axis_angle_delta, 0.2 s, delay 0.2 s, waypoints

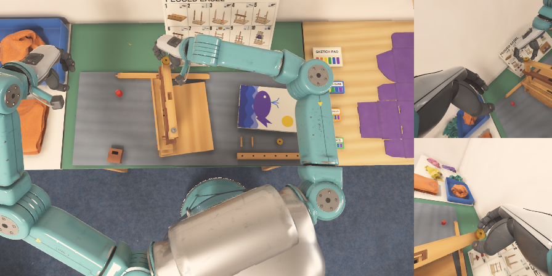R 595 -24 331, 5 19 -98, 91 39 12, 31, tips 15 24 124, 24 70 125, 6 70 125. L 560 223 508, 0 0 -100, -91 42 0, 33, tips 15 -23 125, 24 -70 125, 7 -71 126. Base. Camera 188 13 1154, 16 -7 -98, -38 -93 0

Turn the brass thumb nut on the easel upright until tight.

right position: 0.2 -0.1 0.1; rotation: -0.03 -0.20 0.98 42.8; gripper: 3.1; thumb: -0.1 0.0 0.0; index: 0.0 0.0 0.0; middle: 0.0 0.0 0.0
left position: 0.0 0.0 -0.1; rotation: 0.25 0.23 -0.94 0.7; gripper: 3.3; thumb: 0.0 -0.1 0.0; index: 0.0 -0.1 0.0; middle: 0.0 0.0 0.0
base: 0.0 0.0 0.0
